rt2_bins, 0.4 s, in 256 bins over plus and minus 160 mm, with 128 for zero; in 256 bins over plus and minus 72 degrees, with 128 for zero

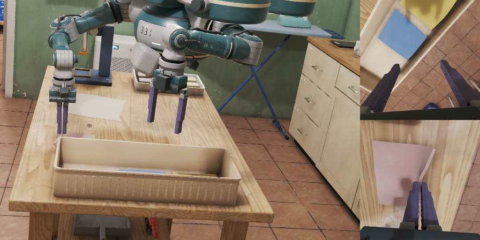R 355 -138 51, -2 3 -100, 71 -70 -4, 4. L 392 282 227, 0 0 -100, 0 100 0, 80. Camera 1497 1075 752, -78 -52 -35, -60 79 14

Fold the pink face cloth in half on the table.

0 128 128 128 128 128 128 238 128 128 128 128 128 128 0
